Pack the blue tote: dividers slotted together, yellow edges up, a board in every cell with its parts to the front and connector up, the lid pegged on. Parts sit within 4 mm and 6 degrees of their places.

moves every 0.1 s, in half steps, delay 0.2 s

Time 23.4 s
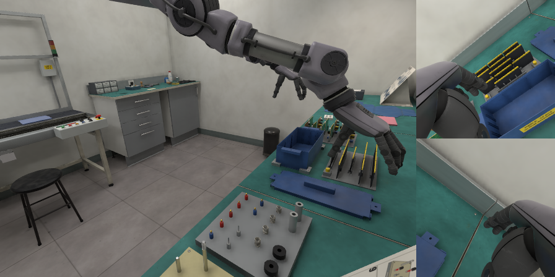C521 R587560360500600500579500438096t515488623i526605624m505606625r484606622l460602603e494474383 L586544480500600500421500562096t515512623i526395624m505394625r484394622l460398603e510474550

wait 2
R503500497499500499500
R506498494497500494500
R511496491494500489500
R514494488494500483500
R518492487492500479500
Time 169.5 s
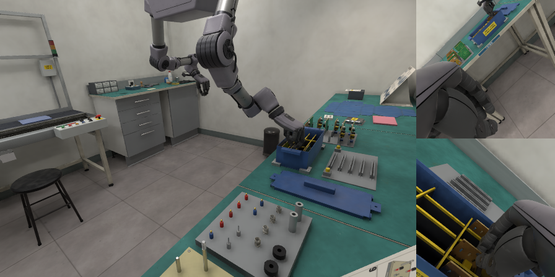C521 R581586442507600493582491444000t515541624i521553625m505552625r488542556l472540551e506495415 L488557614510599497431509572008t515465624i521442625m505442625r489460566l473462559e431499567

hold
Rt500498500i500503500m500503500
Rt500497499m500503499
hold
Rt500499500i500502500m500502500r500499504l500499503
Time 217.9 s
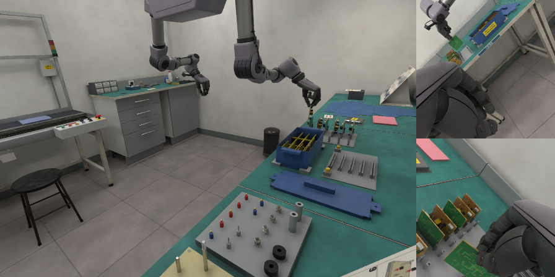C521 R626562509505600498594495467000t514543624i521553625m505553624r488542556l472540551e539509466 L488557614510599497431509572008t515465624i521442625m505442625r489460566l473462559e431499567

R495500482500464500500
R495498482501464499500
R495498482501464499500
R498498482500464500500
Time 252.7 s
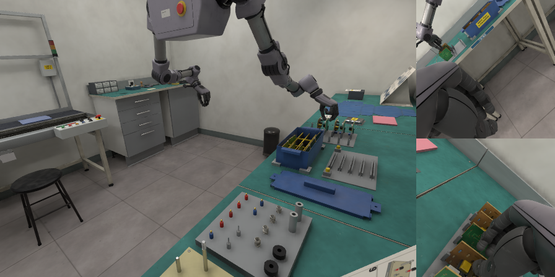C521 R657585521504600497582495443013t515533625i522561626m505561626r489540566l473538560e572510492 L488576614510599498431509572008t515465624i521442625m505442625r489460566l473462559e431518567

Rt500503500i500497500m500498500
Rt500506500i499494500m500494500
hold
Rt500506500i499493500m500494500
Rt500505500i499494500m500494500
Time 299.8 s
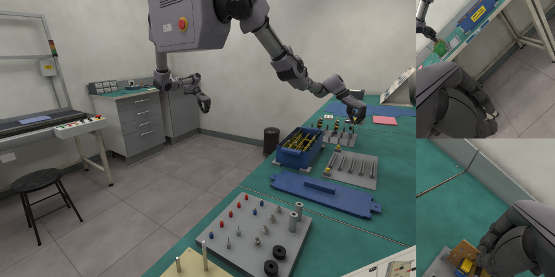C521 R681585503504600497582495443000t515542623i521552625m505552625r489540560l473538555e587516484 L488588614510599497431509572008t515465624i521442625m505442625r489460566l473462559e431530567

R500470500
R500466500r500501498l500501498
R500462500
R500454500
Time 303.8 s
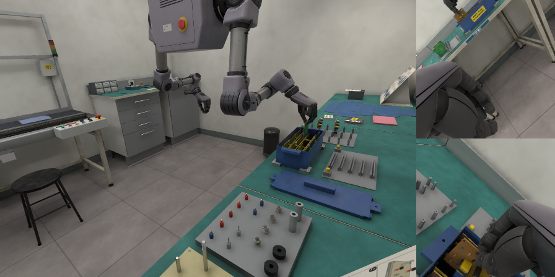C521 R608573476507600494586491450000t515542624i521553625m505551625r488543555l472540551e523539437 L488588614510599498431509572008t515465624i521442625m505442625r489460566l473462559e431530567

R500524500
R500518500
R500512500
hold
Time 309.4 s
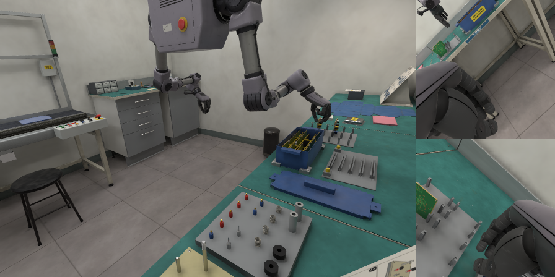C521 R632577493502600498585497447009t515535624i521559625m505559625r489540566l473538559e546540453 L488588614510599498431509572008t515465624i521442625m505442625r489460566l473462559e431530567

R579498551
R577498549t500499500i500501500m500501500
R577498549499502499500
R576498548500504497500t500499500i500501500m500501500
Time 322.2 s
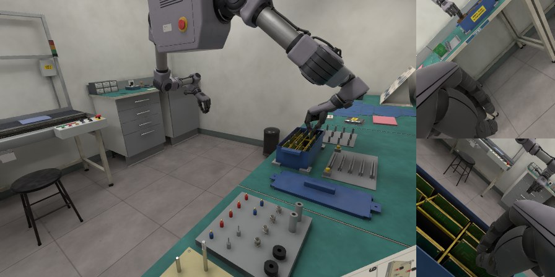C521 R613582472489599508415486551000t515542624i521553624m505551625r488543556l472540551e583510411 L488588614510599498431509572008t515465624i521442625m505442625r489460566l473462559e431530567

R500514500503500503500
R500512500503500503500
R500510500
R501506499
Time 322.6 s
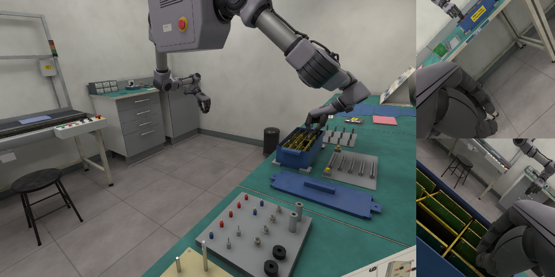C521 R613585471486598510416482551000t515542624i521553624m505551625r488543556l472540551e582512414 L488588614510599498431509572008t515465624i521442625m505442625r489460566l473462559e431530567

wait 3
R500502500
R500504500t504525488i499487494m500487492
R499506501t501509497i500496498m500495498
Rt500499500i500501500m500501500
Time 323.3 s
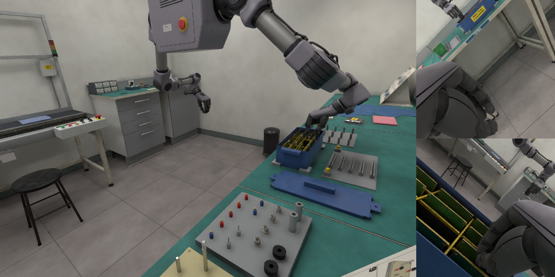C521 R614585471485598511416481550000t515542624i521553624m505551625r488543556l472540551e582513415 L489588614510599497431509572008t515465624i521442625m505442625r489460566l473462559e431530567

hold
Rt500499500
Ri500501500m500500499
Rt500499500i500502500m500502500
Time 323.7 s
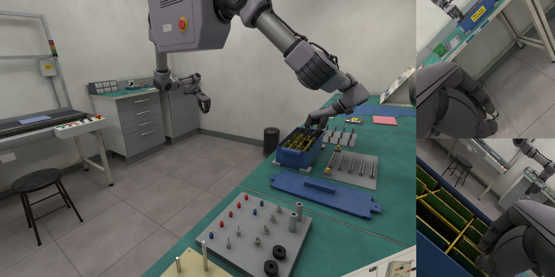C521 R614586471485598511416481550000t515540624i521555625m505553626r488543556l472540551e582514416 L488588614510599498431509572008t515465624i521442625m505442625r489460566l473462559e431530567

hold
Rt500498500m500502500
Rt500499500m500501500
Ri500499500m500500499
Ri500498500m500499500
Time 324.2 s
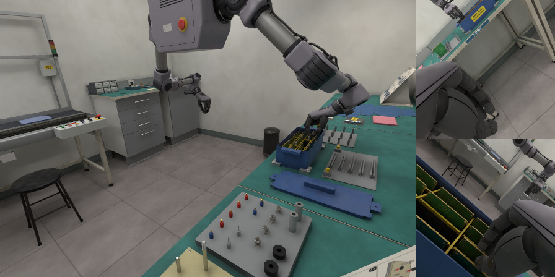C521 R613586471485598511416481550002t515538624i521557625m505555625r488543556l472540551e582514416 L488588614510599498431509572008t515465624i521442625m505442625r489460566l473462559e431530567

hold
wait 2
R500498500
R500496500
R500492500
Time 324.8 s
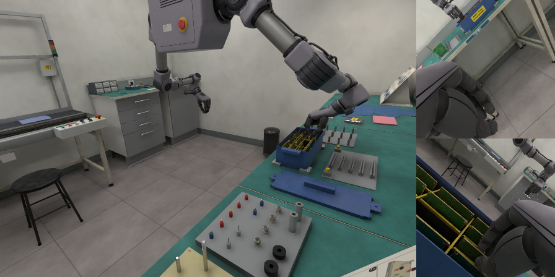C521 R613586471485598511416481550002t514538624i521555625m505554625r488543556l472540551e582514416 L488588614510599498431509572008t515465624i521442625m505442625r489460566l473462559e431530567

R500490500
R500488500
R499484499
R499474499m500502500r500499502l500499502
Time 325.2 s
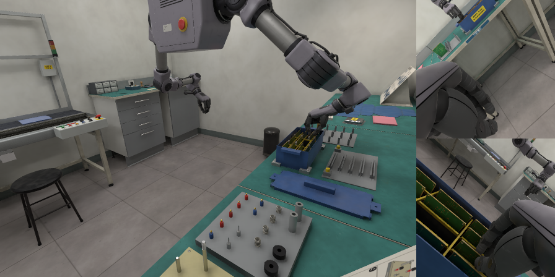C521 R614585471485598511416481550002t514538624i521555625m505554625r488543556l472540551e582513415 L488588614510599497431509572008t515465624i521442625m505442625r489460566l473462559e431530567

R500466500500502500500i500501500m500503500r500499505l500499504
R504470507500510500500t500499500i500502500r500499506l501498505
R509480511499520501500t500498500i500503500m500502500r500499505l500498505
R510490515499528501500r500499505l500499504
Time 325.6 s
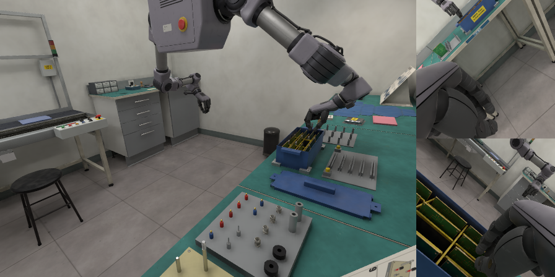C521 R613579472485598511416482551003t514538624i521555625m505556625r488542559l473539554e584509411 L488588614510599497431509572008t515465624i521442625m505442625r489460566l473462559e431530567

R513496518499532501500m500501500r500499504l500500503
R513500521497536500500r500499503l500500502
R512500522499536499500t501499500
R512500522499538499500
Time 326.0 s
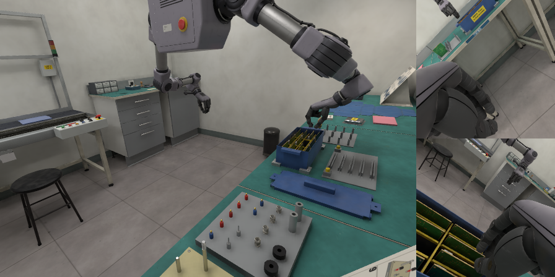C521 R616577475487598512428482567007t514536624i521558625m505558625r489540565l473538559e585504408 L488588614510599497431509572008t515465624i521442625m505442625r489460566l473462559e431530567

R513500521497538500500i500501500m500501500
R512500522497536500500
R512498522499536499500
R512498522499536499500
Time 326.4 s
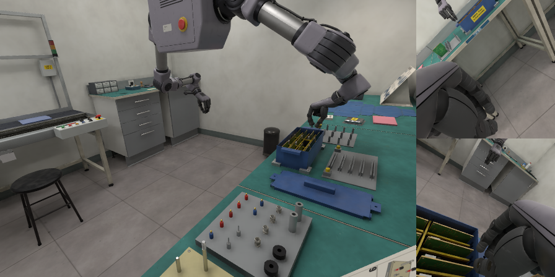C521 R619577479490599513449484584008t515535624i521558625m505558625r489540566l473537559e585501405 L488588614510599497431509572008t515465624i521442625m505442625r489460566l473462559e431530567

R513498521496536499500t500499500
R513500521496536499500
R513500521499536499500i500501500m500501500
R513500521499538499500
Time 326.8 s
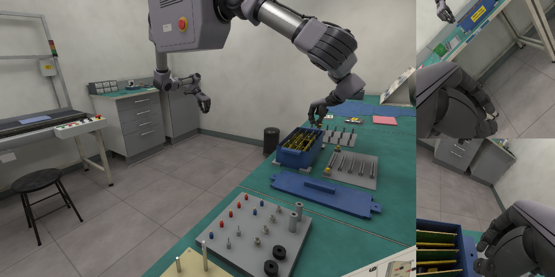C521 R621577484494599512472486595009t515535624i521559625m505559625r489540566l473537559e584499402 L488588614510599497431509572008t515465624i521442625m505442625r489460566l473462559e431530567

R513500521497538500500t500499500
R512500522497536500500
R512500522497536497500
R513498521497536497500
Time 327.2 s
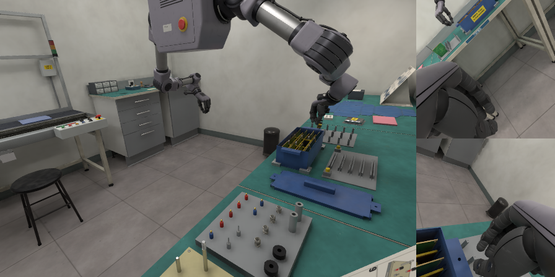C521 R624577488497599512498488599011t515534624i522560625m505560625r489540566l473537559e580501401 L488588614510599498431509572008t515465624i521442625m505442625r489460566l473462559e431530567

R513500521499536499500
R515498522499538499500
R513498524497538500500i500501500m500501500
R512500525497538500500
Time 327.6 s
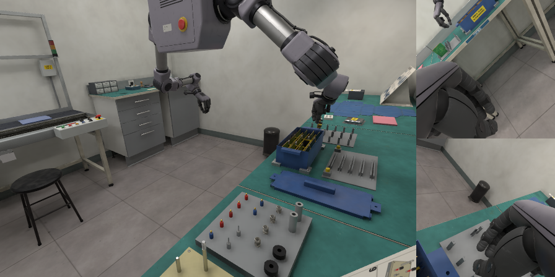C521 R627577492500599510522490597011t515533624i522560625m505560625r489540566l473537559e574509403 L488588614510599498431509572008t515465624i521442625m505442625r489460566l473462559e431530567

R513500524497536500500
R513500524499536499500
R515500522497536497500t500499500
R513500521497536500500
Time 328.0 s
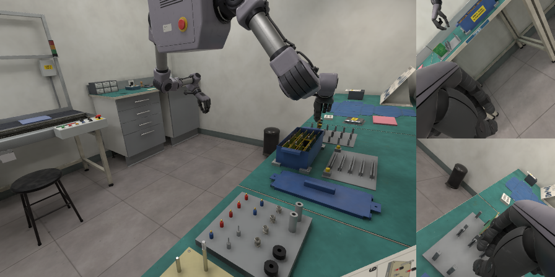C521 R630576497502600508547492588012t515534624i522561625m505561625r489540566l473537559e566519409 L488588614510599498431509572008t515465624i521442625m505442625r489460566l473462559e431530567

R513500521497536500500
R515500522497538500500
R513502524497536500500
R513502524499536499500
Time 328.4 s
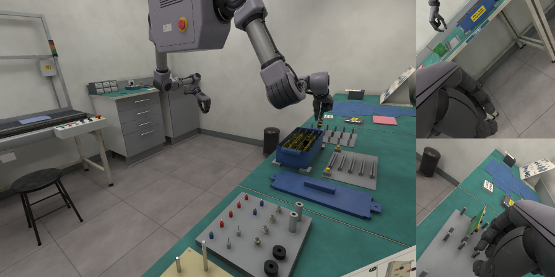C521 R633576502504600506568493573013t515533624i522561625m505561625r489540566l473537559e560528420 L489588614510599498431509572008t515465624i521442625m505442625r489460566l473462559e431530567

R515502522499536499500
R515500522499536499500
R513500524499536501500
R515500525499538501500
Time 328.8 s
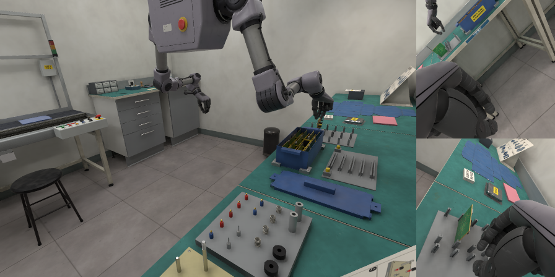C521 R636576506505600504585493553013t515533624i522561625m505561625r489540566l473537559e555535433 L488588614510599498431509572008t515465624i521442625m505442625r489460566l473462559e431530567

R515500525499536499500
R513500524499536499500
R513500524500536500500
R515500525500536500500
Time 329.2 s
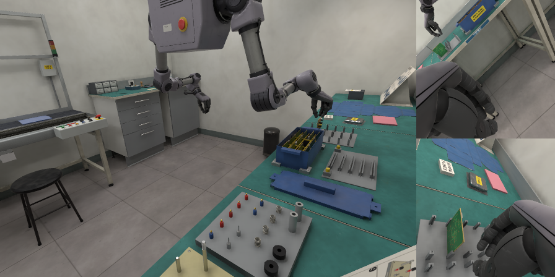C521 R639576511506600502595494529013t515533624i522561625m505561625r489540566l473537559e552539447 L488588614510599498431509572008t515465624i521442625m505442625r489460566l473462559e431530567

R515500525499536501500
R515498525499536501500
R515498522499536499500
R515498522499536499500
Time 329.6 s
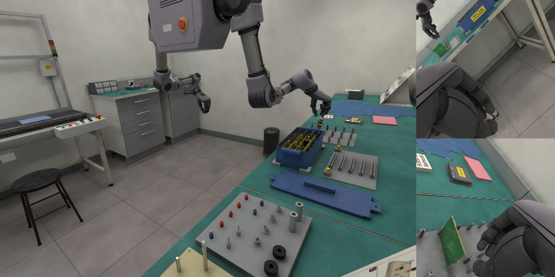C521 R642576516505600501600495503013t515533624i522561625m505561625r489540566l473537559e552539461 L488588614510599498431509572008t515465624i521442625m505442625r489460566l473462559e431530567

R513500524500538500500
R513498524500536500500
R515500522500536500500
R515500522499536501500
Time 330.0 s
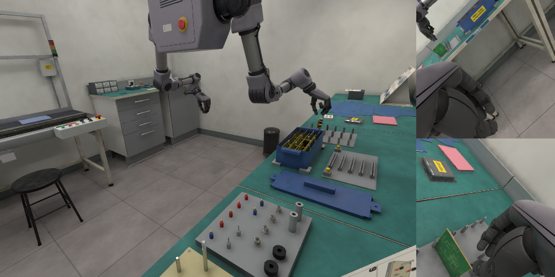C521 R645576521505600499597495477013t515533624i522561625m505561625r489540566l473537559e555537473 L488588614510599498431509572008t515465624i521442625m505442625r489460566l473462559e431530567

R515500522499536501500
R512502522500534500500
R510508518500530500500
R507518513500520500500
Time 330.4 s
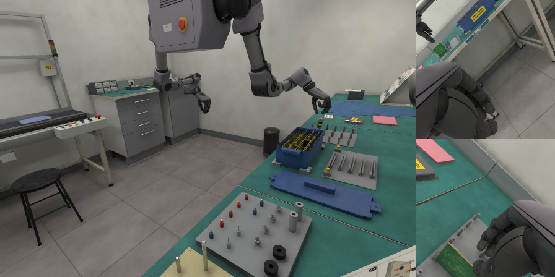C521 R648576525505600498588495453013t515533624i522561625m505561625r489540566l473537559e560532484 L489588615510599498431509572008t515465624i521442625m505442625r489460566l473462559e431530567

R506524506500510500500
R503524500
R501516499
R503508500
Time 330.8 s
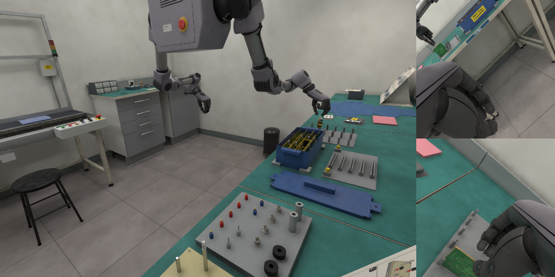C521 R649580527504600497582495442013t515533624i522561625m505561625r489540566l473537559e564528490 L488588614510599498431509572008t515465624i521442625m505442625r489460566l473462559e431530567

hold
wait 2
R499504499
R499508499
R500514497
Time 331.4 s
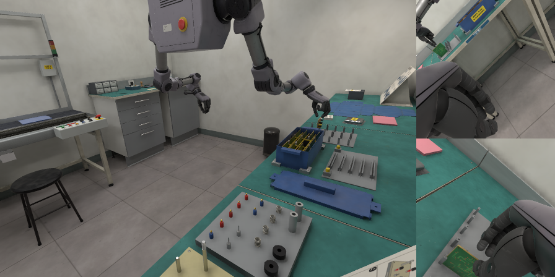C521 R650581527504600497582495443013t515533624i522561625m505561625r489540566l473537559e564527491 L488588614510599497431509572008t515465624i521442625m505442625r489460566l473462559e431530567

R500518497
R499514499
R500510500
hold
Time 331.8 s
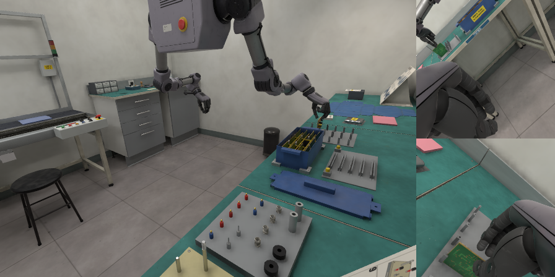C521 R649584527504600497582495443013t515533624i522561625m505561625r489540566l473537559e564527490 L488588614510599498431509572008t515465624i521442625m505442625r489460566l473462559e431530567

hold
hold
hold
Rt500501500m500498500
